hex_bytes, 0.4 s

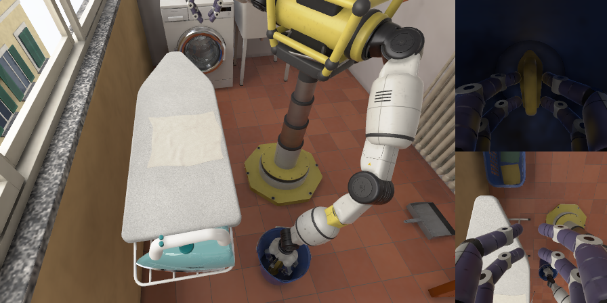R -114 529 1349, 0 100 0, 98 0 18, 31, tips 29 -29 235, 29 28 235, -29 28 235, -29 -28 235. L 296 1549 457, 0 100 -1, -71 1 70, 42, tips 29 34 234, 29 -34 234, -29 -34 234, -29 34 234. Camera 1632, 0 76 64, 100 0 0

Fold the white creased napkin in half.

801800800800800800D8A8008008008008008008008008008008008008067FD3DC800800800C9B800800800800800800800800800800800800
